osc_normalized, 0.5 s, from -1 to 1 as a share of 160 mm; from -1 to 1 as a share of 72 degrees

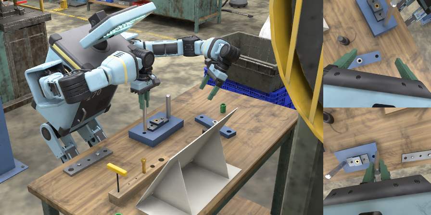R 431 -83 193, 0 0 -100, -5 -100 0, 17. L 546 237 159, -34 -37 -86, -74 68 0, 110. Base. Camera 1330 -1248 940, -51 73 -46, 82 57 -1

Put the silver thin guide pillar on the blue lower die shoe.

[-0.136, 0.152, -0.153, 0.000, 0.000, 0.000, 1.00, 0.000, 0.000, 0.000, 0.000, 0.000, 0.000, -1.00, 0.000, 0.000, 0.000]
